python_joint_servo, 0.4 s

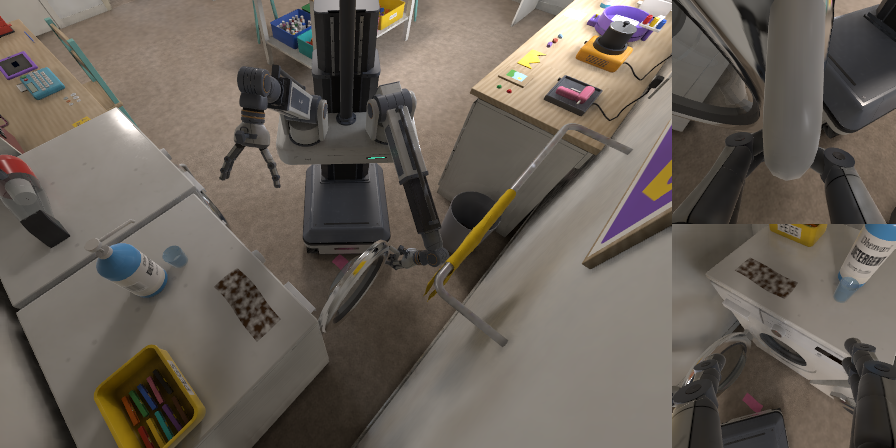R joints 14 136 13 0 -96 85, 496 -282 1002, 62 -16 -77, -18 -98 6, 126, tips 0 -75 146, 12 74 147, -12 74 147. L joints 17 63 182 27 -94 -52, 486 187 422, -32 -57 -76, -87 49 0, 0, tips 0 0 140, 12 12 135, -12 -6 145. Torso joints 372. Camera 1032 -40 1644, -51 -1 -86, 1 100 -2
right.servo_j([0.243, 2.366, 0.013, -0.006, -1.675, 1.480])
right.gripper.move(0.126)
right.move_thumb(0.000, -0.075, 0.146)
right.move_index(0.012, 0.074, 0.147)
right.move_middle(-0.012, 0.074, 0.147)
left.servo_j([0.295, 1.099, 0.182, 0.472, -1.642, -0.906])
left.gripper.move(0.000)
left.move_thumb(0.000, 0.000, 0.140)
left.move_index(0.012, 0.012, 0.135)
left.move_middle(-0.012, -0.006, 0.145)
torso.move(0.372)

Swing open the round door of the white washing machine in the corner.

right.servo_j([0.199, 2.316, 0.011, -0.060, -1.638, 1.565])
right.gripper.move(0.121)
right.move_thumb(0.000, -0.070, 0.146)
right.move_index(0.012, 0.069, 0.147)
right.move_middle(-0.012, 0.069, 0.147)
left.servo_j([0.337, 1.153, 0.245, 0.458, -1.685, -0.868])
left.move_thumb(0.000, -0.021, 0.127)
left.move_index(0.012, 0.014, 0.136)
left.move_middle(-0.012, 0.015, 0.132)
